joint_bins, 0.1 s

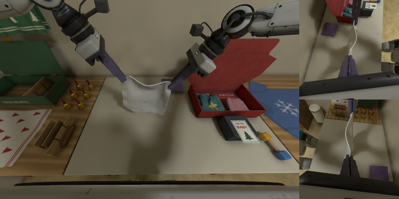R joints 128 40 -129 100 -39 52 -51, 474 -97 257, 3 51 -86, 100 -6 0, 3. L joints 115 45 -99 103 116 -73 -16, 468 107 304, 11 -39 -91, -96 -29 1, 4. Torso joints 346. Base. Head 0 50. Camera 147 0 550, 64 0 -77, 0 -100 0

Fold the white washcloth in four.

130 126 131 124 125 137 130 2 123 127 130 123 131 127 113 0 128 128 128 128 128 128
